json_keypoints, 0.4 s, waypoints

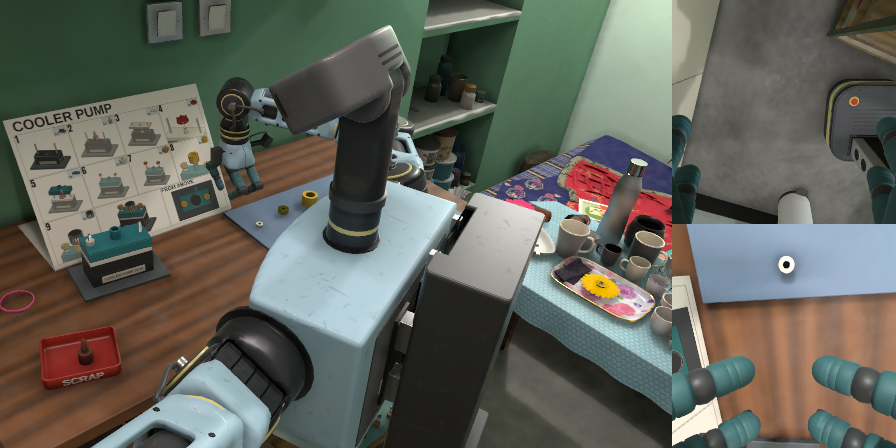R 476 -389 112, 0 0 -100, -92 40 0, 29, tips 19 -23 108, 19 22 109, -19 22 109, -19 -22 109. L 337 471 221, 0 0 -100, 0 -100 0, 112, tips 19 66 131, 19 -66 131, -19 -66 131, -19 66 131. Base. Camera -160 576 811, 32 -78 -55, -89 -44 11
{"right": {"points": [475.7, -389.4, 232.0, 498.2, -399.2, 112.0, 453.5, -379.8, 111.9], "thumb": [18.6, -22.5, 108.5], "index": [18.6, 22.4, 108.6], "middle": [-18.6, 21.7, 109.0], "ring": [-18.6, -21.7, 108.9]}, "left": {"points": [337.4, 471.3, 341.0, 337.2, 405.1, 221.2, 337.3, 536.8, 220.8], "thumb": [18.6, 66.1, 131.0], "index": [18.6, -66.1, 131.0], "middle": [-18.6, -66.1, 131.0], "ring": [-18.6, 66.1, 131.0]}, "base": [0.0, 0.0, 0.000]}

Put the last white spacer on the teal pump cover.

{"right": {"points": [438.6, -468.7, 172.2, 460.8, -479.1, 52.2, 415.9, -459.5, 52.2], "thumb": [18.6, -22.4, 108.4], "index": [18.6, 22.6, 108.5], "middle": [-18.6, 21.0, 108.9], "ring": [-18.6, -21.1, 108.9]}, "base": [0.1, 0.0, 0.000]}
